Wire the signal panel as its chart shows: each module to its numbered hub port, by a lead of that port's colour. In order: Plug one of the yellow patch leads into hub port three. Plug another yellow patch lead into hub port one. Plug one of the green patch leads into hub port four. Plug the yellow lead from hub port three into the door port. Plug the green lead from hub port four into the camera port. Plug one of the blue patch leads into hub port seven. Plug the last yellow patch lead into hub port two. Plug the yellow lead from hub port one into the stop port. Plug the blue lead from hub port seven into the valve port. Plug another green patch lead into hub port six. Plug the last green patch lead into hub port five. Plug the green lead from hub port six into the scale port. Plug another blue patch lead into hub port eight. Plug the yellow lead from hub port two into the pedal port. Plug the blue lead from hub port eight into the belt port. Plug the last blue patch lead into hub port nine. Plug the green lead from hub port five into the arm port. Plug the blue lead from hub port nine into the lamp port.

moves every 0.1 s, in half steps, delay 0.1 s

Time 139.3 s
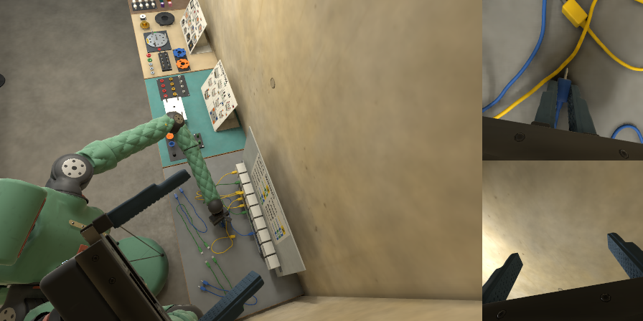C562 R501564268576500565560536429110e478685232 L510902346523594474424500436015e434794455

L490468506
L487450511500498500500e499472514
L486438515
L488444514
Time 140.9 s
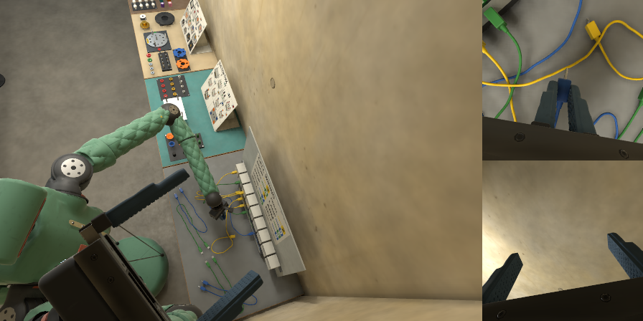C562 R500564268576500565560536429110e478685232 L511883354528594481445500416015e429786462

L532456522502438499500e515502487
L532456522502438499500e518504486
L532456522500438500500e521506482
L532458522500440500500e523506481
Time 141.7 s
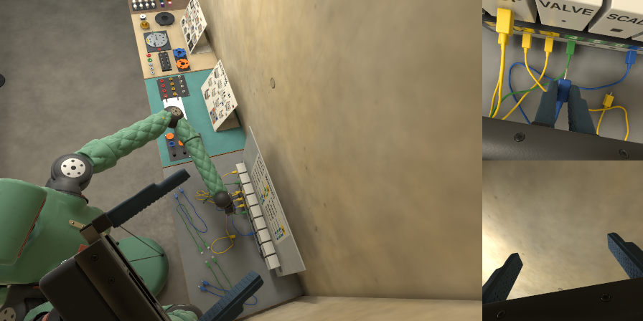C562 R500564268576500565560536429110e478685232 L525868364532594509527500404015e433787458

L544518513500496498500e522514477
L533506508
L516498504
hold
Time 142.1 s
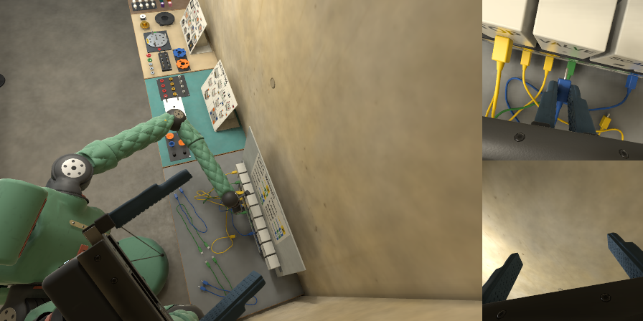C562 R501564268576500565560536429110e478685232 L534871367532594511531500405015e437788455

hold
hold
L504496507
L511494515
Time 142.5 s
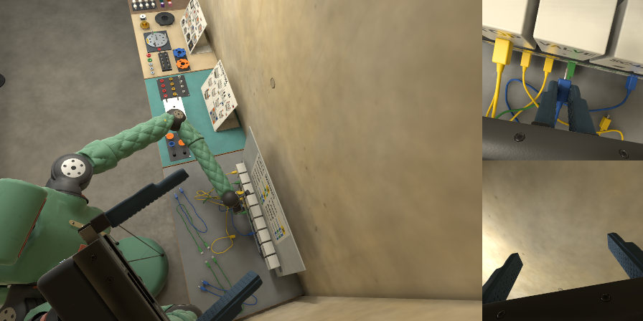C562 R500564268576500565560536429110e478685232 L534871367533594510531500405015e437788455

L515494514500500502500
L515496508
L516496504
L517496504
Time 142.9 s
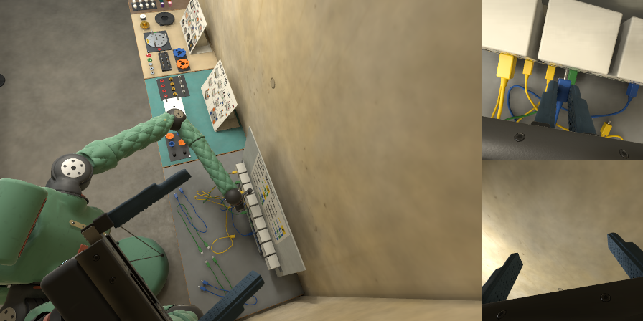C562 R501564268576500565560536429110e478685232 L537871370532594510531500405015e437788455

L521496505
L521496505
L516496504
hold
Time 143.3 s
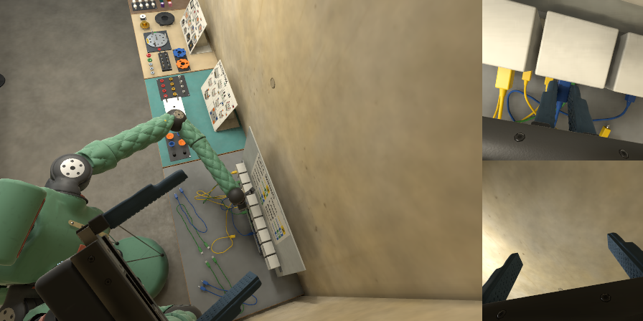C562 R500564268576500565560536429110e478685232 L540871371531595510531500405015e438788454

L504498499
L500498498
L497498497
hold
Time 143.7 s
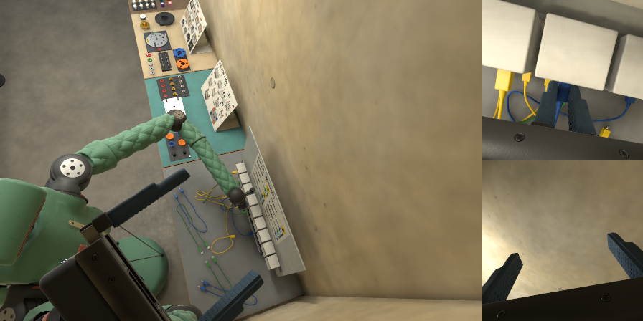C562 R501564268576500565560536429110e478685232 L540871371531594510531500405015e438788454

L495496497
hold
hold
L497496497500500500516
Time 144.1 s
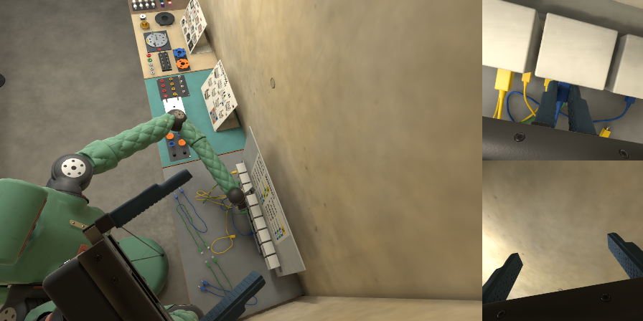C562 R501564268576500565560536429110e478685232 L540871371532594510531500405015e438788454

hold
hold
hold
L497494497
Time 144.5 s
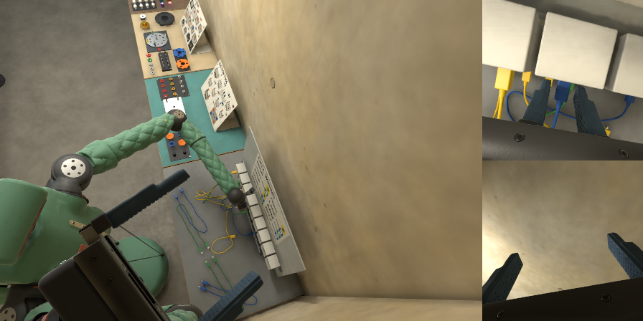C562 R500564268576500565560536429110e478685232 L540871371532594510531500405031e438788454

L493482496
L485466494e506488499
L470450487500506498500e501480506
L453446474500514498500e495480511
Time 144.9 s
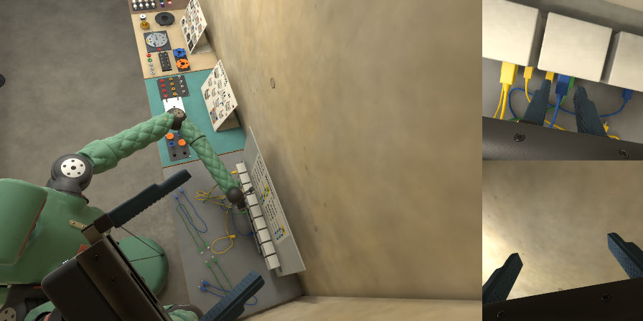C562 R501564268576500565560536429110e478685232 L539867370532594510531500405031e437786455

L434472457501526496500
L422506442501538494500
L417528436502544492500
L417532436500548492500e487516503
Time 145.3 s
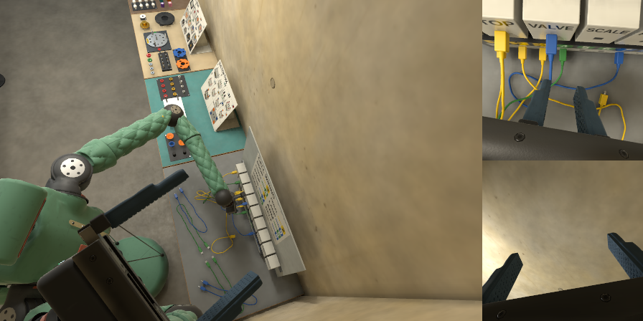C562 R500564268576500565560536429110e478685232 L525863361537593504509500400031e434784459

L417532436499546494500e489514503
L415530434499546494500e492516500
L415530434498546493500e490520500
L415532436498546493500e490522498
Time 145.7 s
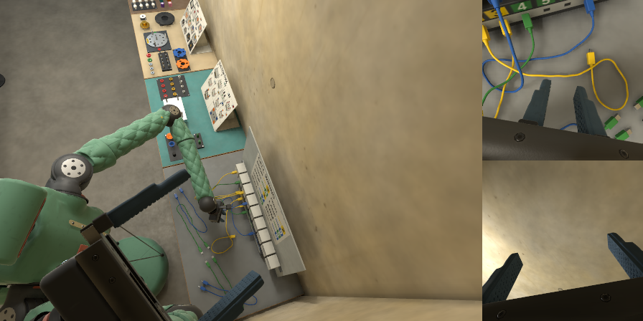C562 R501564268576500565560536429110e478685232 L508870347541591490476501403031e430787461

L415532436497546495500e493522496
L413530434495548495500e498518493
L415532434495546495500e502518492
L423534436495544495500e505522487
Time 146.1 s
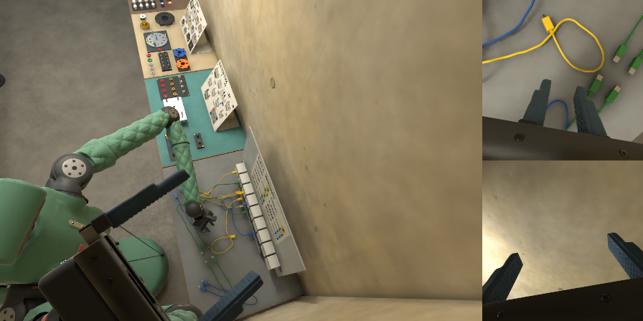C562 R500564268576500565560536429110e478685232 L491877334539589475445500416031e427791461

L444544441495536495500e514528477
L469554449497524497500
L491550463498514500500
L501534478
